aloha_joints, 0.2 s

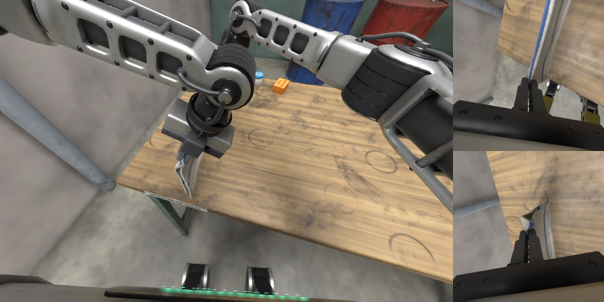R joints 86 1 -81 47 -81 73 51, 574 78 170, 5 46 -89, -11 -88 -46, 4. L joints 110 16 -108 116 -78 99 89, 331 106 171, 6 46 -89, -11 -88 -47, 4. Torso joints 399. Base. Head 3 52. Camera 116 4 465, 62 3 -78, 5 -100 0
[1.917, 0.272, -1.882, 2.029, -1.363, 1.723, 1.548, 0.04, 1.509, 0.021, -1.410, 0.828, -1.422, 1.272, 0.882, 0.04, 0.399, 0.000, 0.000, 0.000, 0.050, 0.899]

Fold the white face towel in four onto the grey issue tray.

[1.909, 0.240, -1.885, 1.996, -1.340, 1.736, 1.586, 0.02, 1.501, 0.013, -1.400, 0.820, -1.416, 1.264, 0.837, 0.01, 0.399, 0.000, 0.000, 0.000, 0.048, 0.899]
